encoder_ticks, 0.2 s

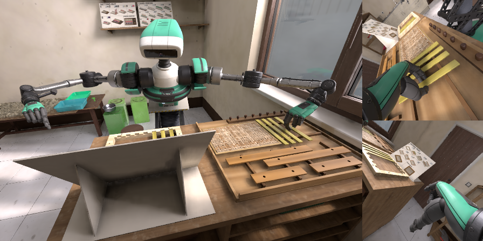R joints 114 115 -91 86 151 -70 -77, 413 -556 112, 38 30 -88, 69 54 48, 72, tips 15 -12 123, 15 105 124, 6 44 74, -10 40 66, -21 39 60. L joints 96 69 -64 33 109 -112 -114, 465 604 30, 0 0 -100, -10 99 0, 15, tips 16 -32 123, 23 -62 125, 6 -62 125, -10 -40 62, -21 -39 56. Torso joints 107. Base. Camera 1102 19 476, -87 5 -49, 9 100 -4
3340,3360,1011,3031,3763,1246,1169,72,15,-12,123,15,105,124,6,44,74,-10,40,66,-21,39,60,3143,2837,1321,2423,3286,773,747,15,16,-32,123,23,-62,125,6,-62,125,-10,-40,62,-21,-39,56,107,0,0,2048

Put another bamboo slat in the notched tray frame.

3340,3360,1011,3030,3764,1246,1169,72,15,-12,123,15,106,124,6,44,74,-10,40,66,-21,39,60,3157,2837,1324,2424,3278,763,754,0,17,-53,115,22,-50,121,6,-51,121,-10,-40,59,-20,-40,55,107,0,0,2048
